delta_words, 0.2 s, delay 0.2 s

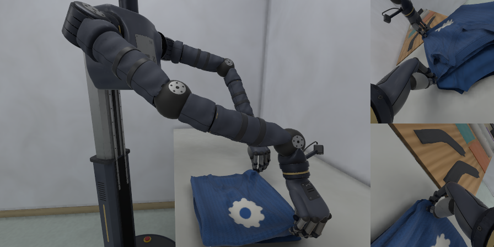R 294 379 423, -9 97 23, 35 24 -90, 3, tips 16 34 125, 21 52 126, 7 52 126, -13 48 122, -28 49 109. L 291 385 754, 2 99 -14, -10 14 99, 0, tips 14 -46 125, 22 -53 126, 4 -50 127, -13 -47 122, -28 -49 109. Base. Camera 447, 0 23 97, 100 2 0

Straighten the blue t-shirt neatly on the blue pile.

R right 0 tipaway 0 close 3t504540479i497476488m498488494r500498499l500501500 L left 1 down 2 away 9t506463478i497525488m501513492r500500500l500499500 B500500500
